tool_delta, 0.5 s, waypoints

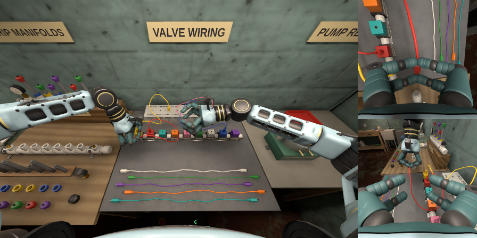R 7 362 313, -96 27 2, 3 3 100, 39, tips 19 -28 112, 19 27 112, -19 27 112, -19 -28 112. L -185 454 277, 26 95 -14, -11 -12 -99, 0, tips 19 7 107, 19 -7 107, -19 -4 107, -19 4 107. Base. Head 0 49. Camera 590, 0 75 66, 100 0 0

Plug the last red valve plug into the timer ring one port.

R526498539508527496501t500500500i500501500m500500500r500500500 L541483457496546518501t500485485i500522475m500522475r500479477 B500500500
